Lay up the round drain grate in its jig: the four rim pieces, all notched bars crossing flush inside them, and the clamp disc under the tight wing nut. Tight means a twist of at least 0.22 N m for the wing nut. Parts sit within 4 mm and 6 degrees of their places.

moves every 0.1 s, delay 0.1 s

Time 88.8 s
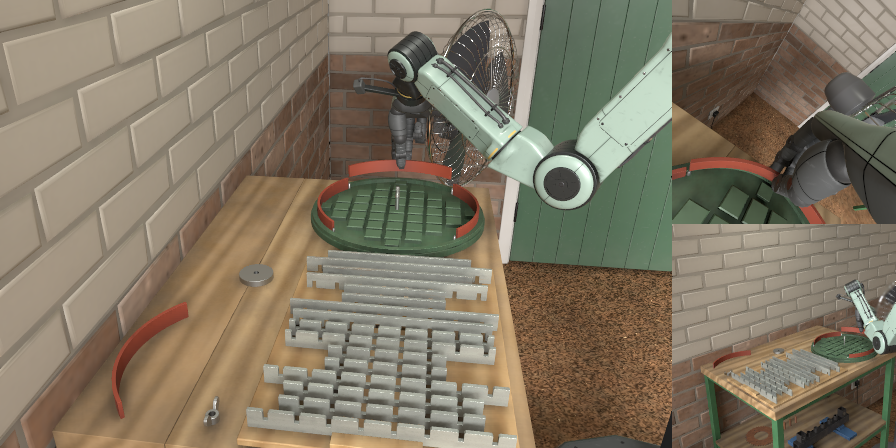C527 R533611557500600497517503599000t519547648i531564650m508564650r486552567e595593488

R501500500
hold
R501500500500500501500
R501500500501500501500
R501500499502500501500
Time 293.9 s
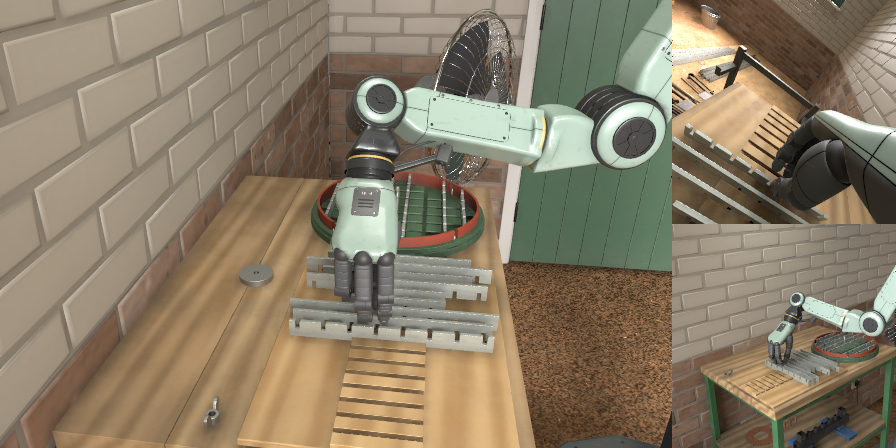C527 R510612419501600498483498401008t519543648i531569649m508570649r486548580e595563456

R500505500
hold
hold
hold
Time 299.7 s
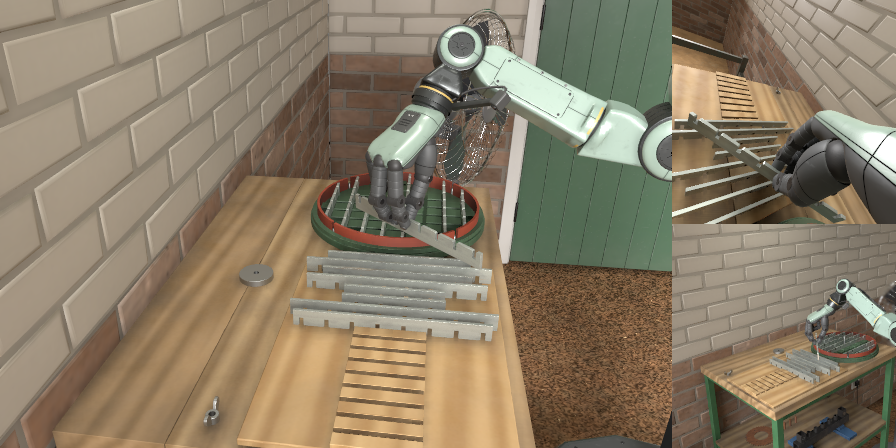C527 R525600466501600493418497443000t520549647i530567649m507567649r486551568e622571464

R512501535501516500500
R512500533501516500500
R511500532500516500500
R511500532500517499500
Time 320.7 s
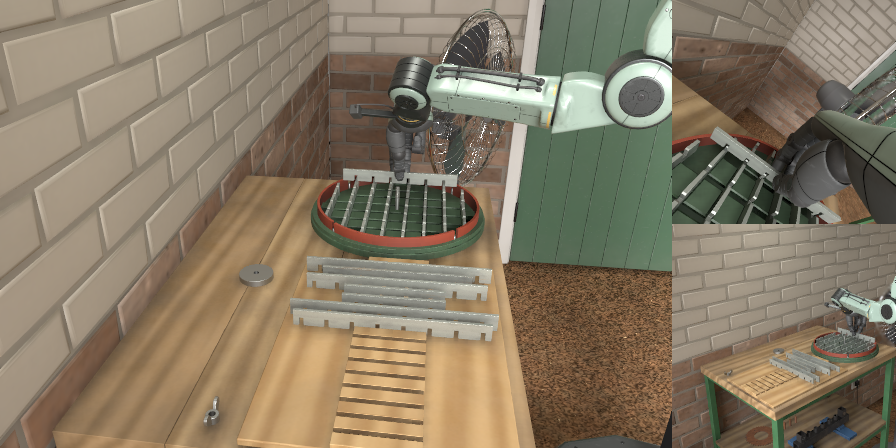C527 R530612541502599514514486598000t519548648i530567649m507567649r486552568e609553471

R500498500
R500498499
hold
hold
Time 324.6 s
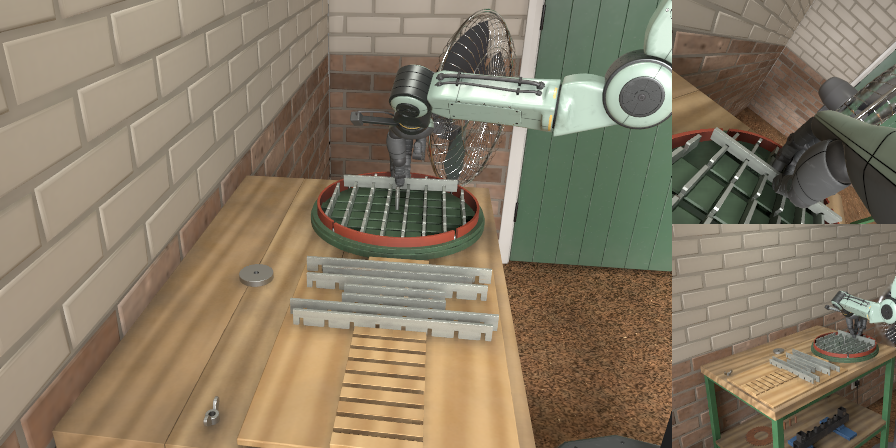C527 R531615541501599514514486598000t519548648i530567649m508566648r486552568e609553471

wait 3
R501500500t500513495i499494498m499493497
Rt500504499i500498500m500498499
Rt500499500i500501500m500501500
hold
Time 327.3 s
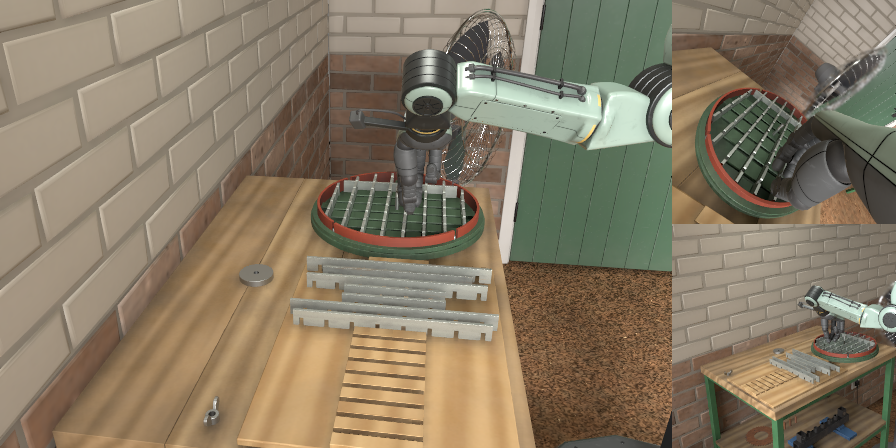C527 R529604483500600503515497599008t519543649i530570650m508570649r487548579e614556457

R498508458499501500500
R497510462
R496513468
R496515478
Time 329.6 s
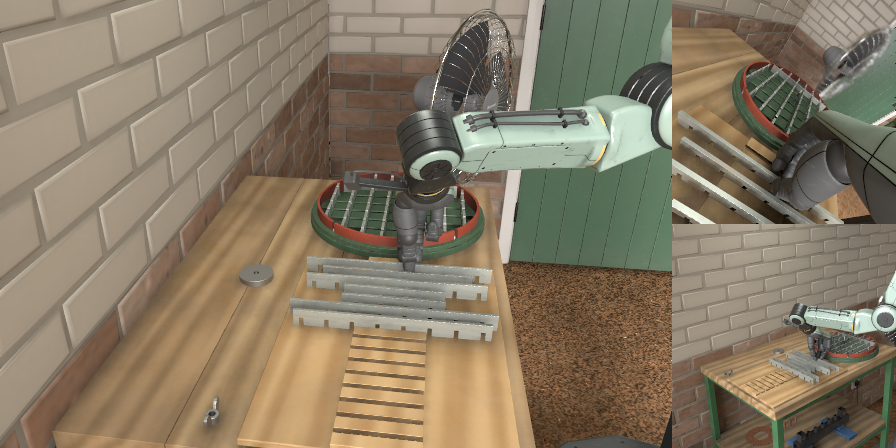C527 R527618462500600502517498599008t519543649i530570650m508570649r487548579e609554451

R500502500
hold
R499501500
hold
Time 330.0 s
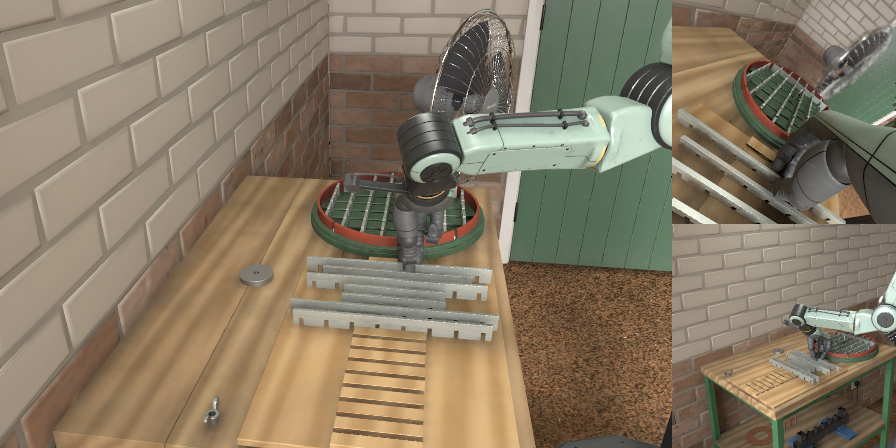C527 R527619462500600502517498599008t519543649i530570650m508570649r487548579e609554451

Rt501500500
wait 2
R501501500m500501500
R501502499t500506498i500497499m500498499
R500502498t501515496i499493498m500494498r500500497
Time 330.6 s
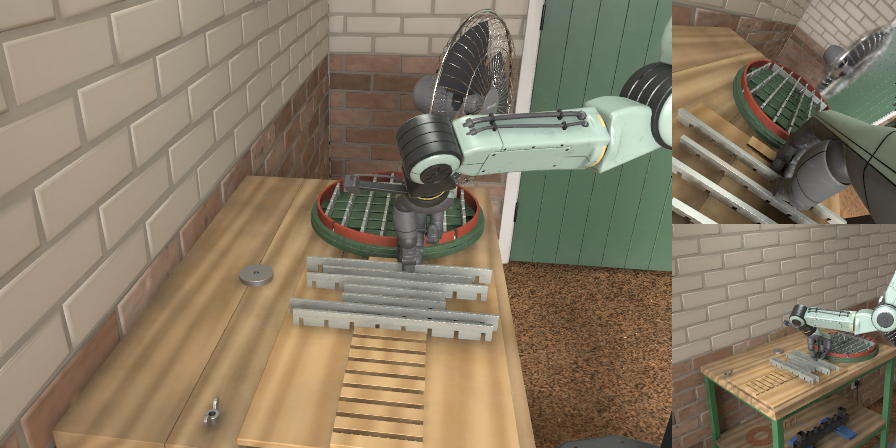C527 R527619462500600502517498599008t520543649i530570650m508570649r487548579e609554451

R500501498t502524491i498489496m499489495r500500496
Rt503526489i498487495m499488495
Rt503524489r500500497
Rt503524489m499488494r500500497
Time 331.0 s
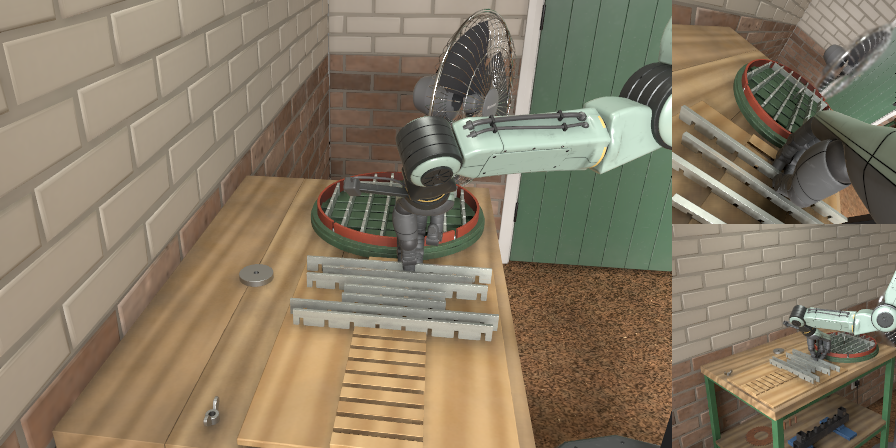C527 R527619461500600502517498599000t520549647i530567649m508568649r487548576e609554451

Ri497487495r500500497
Rr500501497
hold
Rr500501497
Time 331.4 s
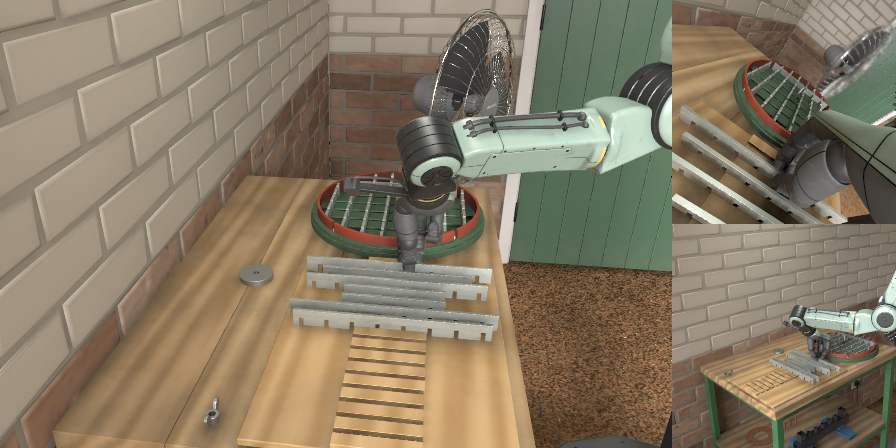C527 R527619461500600502517498599000t520549647i530567649m508568649r487549572e609554451

hold
Rr500501497
R500500499
R500499498
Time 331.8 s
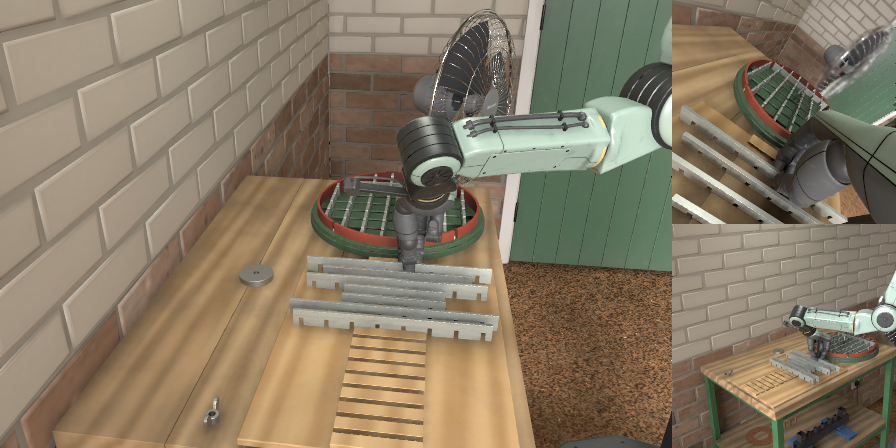C527 R527619461500600502517498599000t520549647i530567649m508568649r487550569e609554451

R501497499
R500494499
R500492500
R500490501
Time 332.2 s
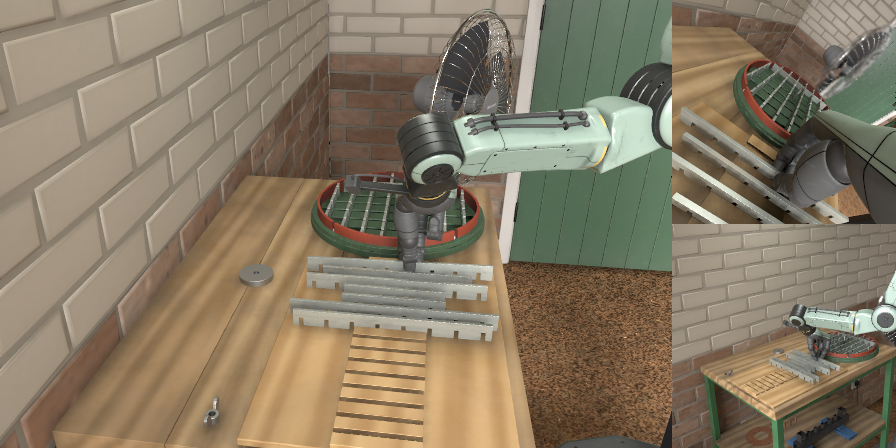C527 R527618461500600502517498599000t520549647i530567649m508568649r487551568e609554451

R500488501499500500500
R501486501
R501481506
R501478513501500500500
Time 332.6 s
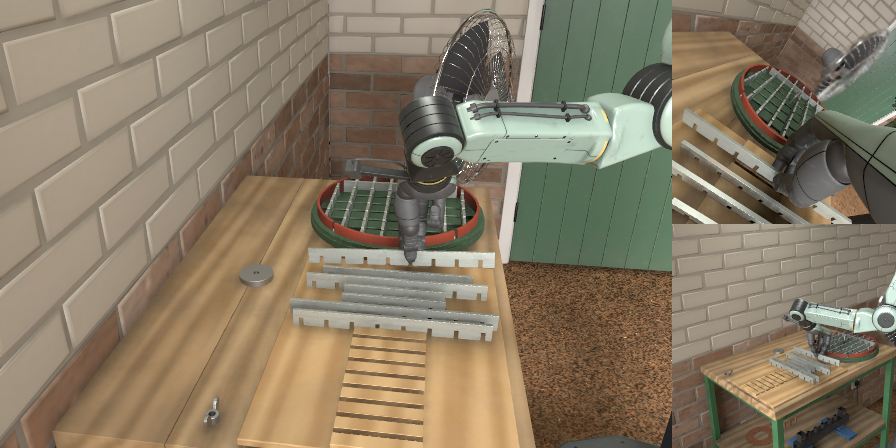C527 R527613461500600501516499599000t520549647i530568650m508567648r487551568e609554451

R502479523502500501500
R504482533503499501500
R504486539503499501500
R504490541503500502500
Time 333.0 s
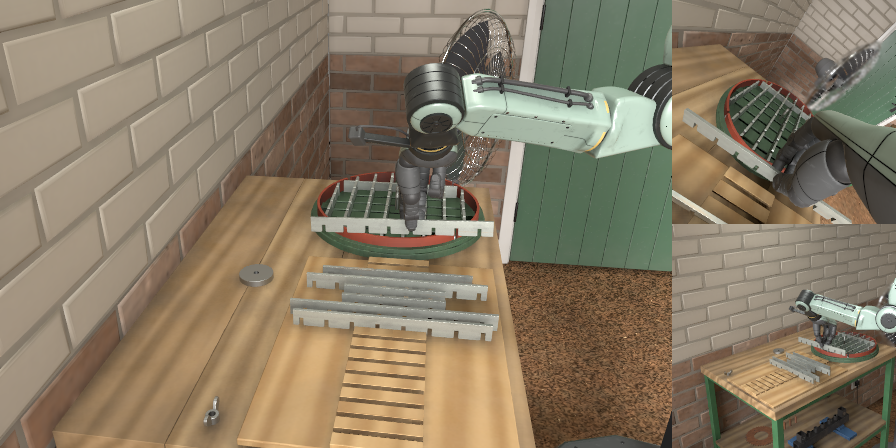C527 R528604473499600504516497599000t520549647i530568650m508567648r487551568e612555454

R503492541504500502500
R503494541504500502500
R504496541504500502500
R504498541t502523490i498485494r500501500
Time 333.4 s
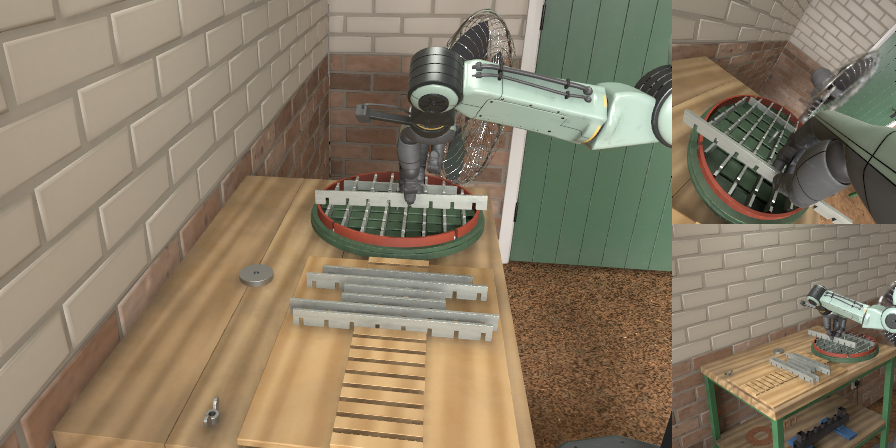C527 R530601491497600508516493598000t520549647i530568650m508567648r487551568e616556458

R503498542503500501500
R501498542
R501499541502500501500
R502500539
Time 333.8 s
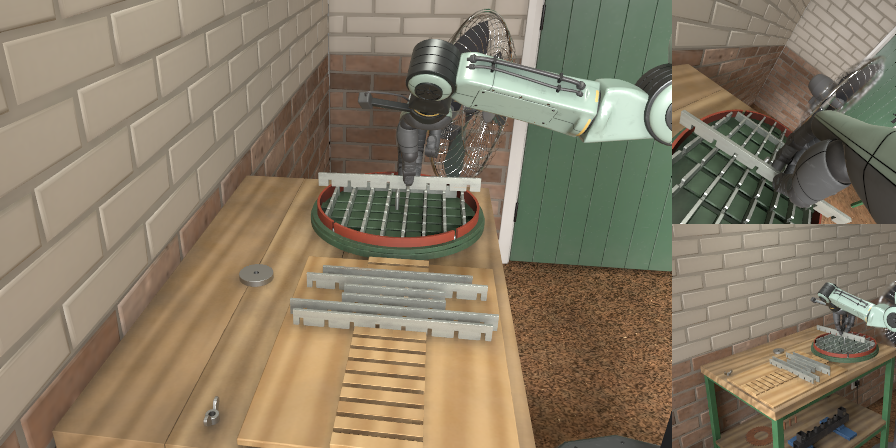C527 R531601508496599510515491598000t520549647i531567649m508567648r486551568e617557461

R504505533502500501500
R504510526
R502514514
R499516504
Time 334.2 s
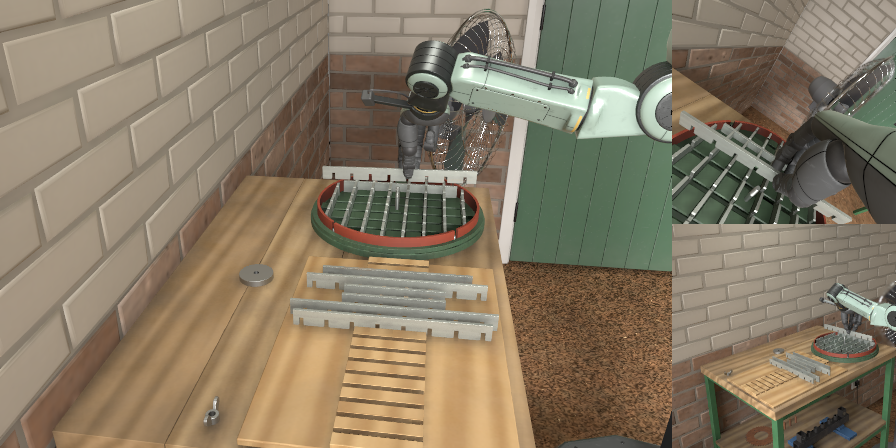C527 R533604524496599511516489598000t520549647i531567649m508567648r486551568e617556465

R499514500
R500509499
R501503499
hold
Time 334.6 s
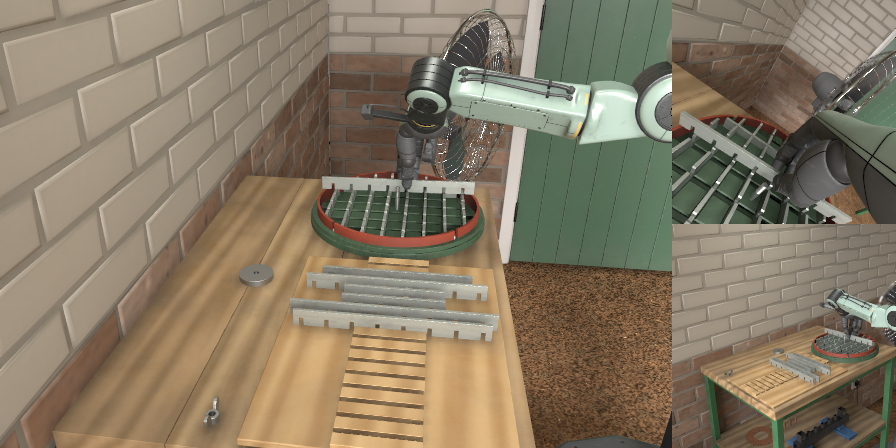C527 R532610524496599512516489598000t520549647i531567649m508567648r486551568e617556465

hold
hold
R500500499
hold
R501500499501500501500
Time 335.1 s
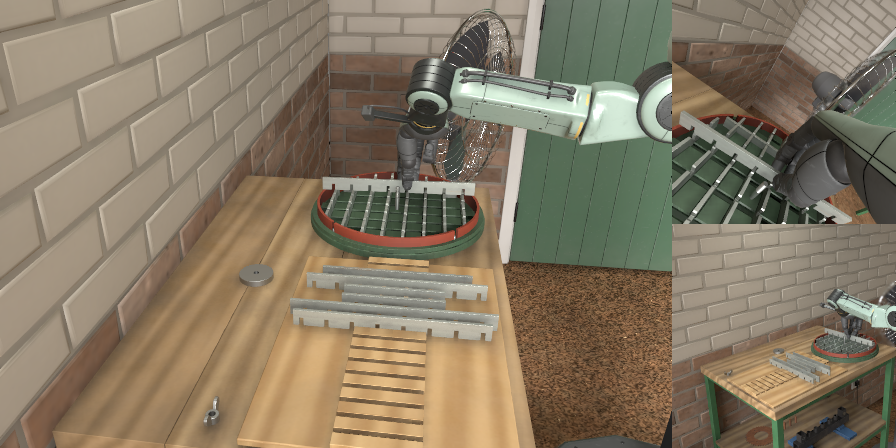C527 R533610524495599512516489598000t520549647i531567649m508567648r486551568e618556465

R501500499
R501501498501500500500
R500501498501500500500
R500501499502500501500
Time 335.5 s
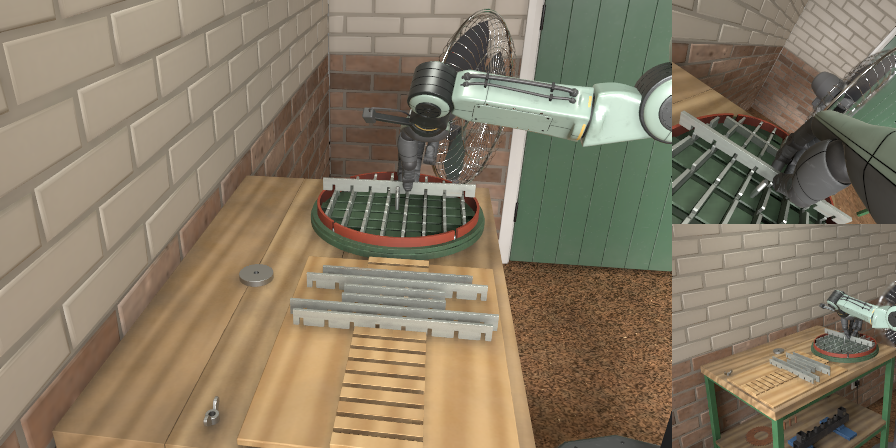C527 R533610523495599513516488598000t520549647i531567649m508567648r486551568e618557464

R500501499
R501501498501500500500
R501500499
R501500499501500500500
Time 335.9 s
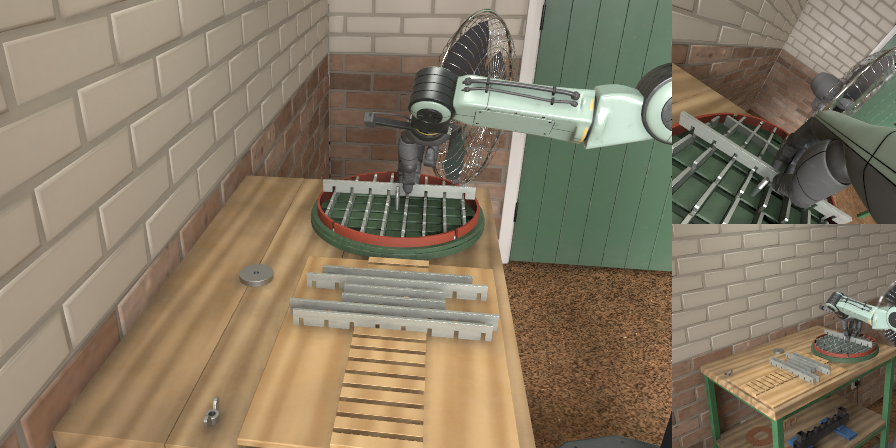C527 R533611523495599515516486598000t520549647i531567649m508567648r486551568e619557464

hold
hold
R500499500
hold
hold
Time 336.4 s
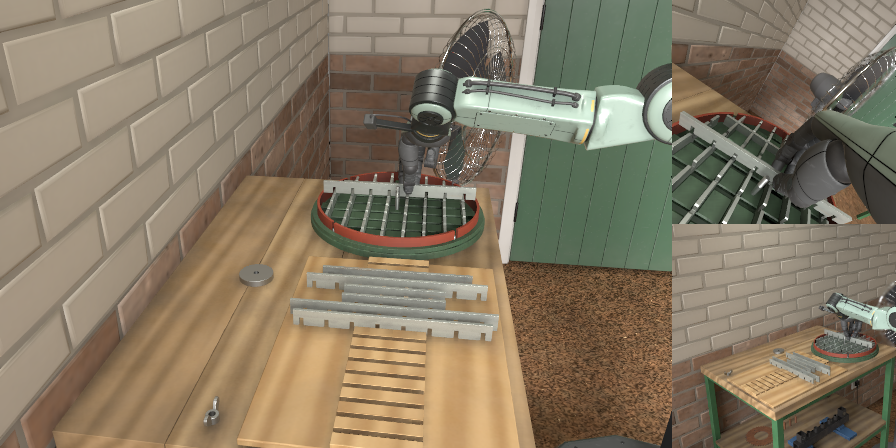C527 R533611523495599516516485598000t520549647i531567649m508567648r486551568e619557464

R500500500500501501500
hold
hold
R500500500
hold
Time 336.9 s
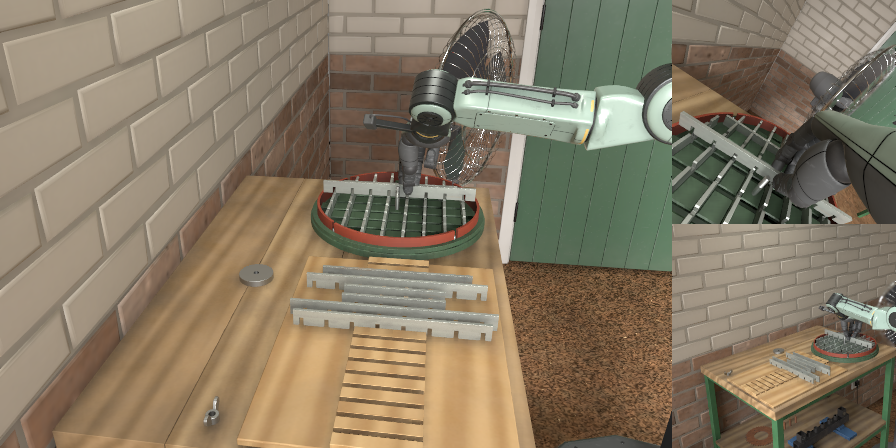C527 R533612523494599516517485597000t520549647i531567649m508567648r486551568e619557464

R500499500
hold
hold
R500499500
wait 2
R500500500
R500501500
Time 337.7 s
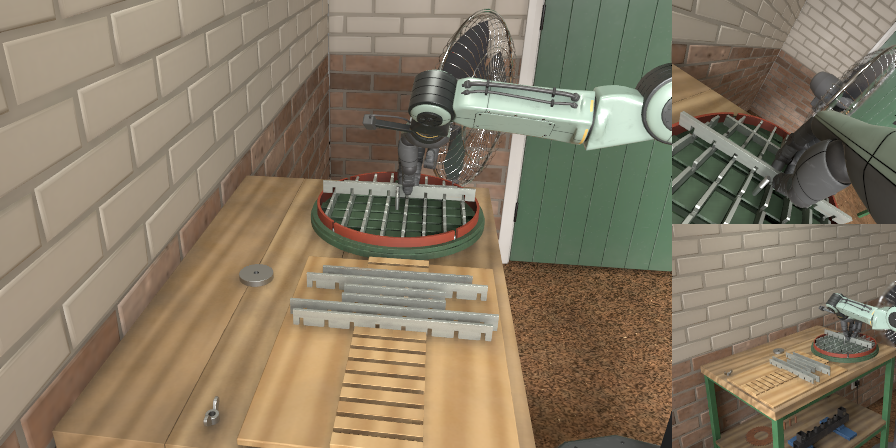C527 R533612523494599516517485597000t520549647i531567649m508567648r486551568e619557464

R501502500
R501502500
R501502500t503523490i497485493m500489495
R501503499
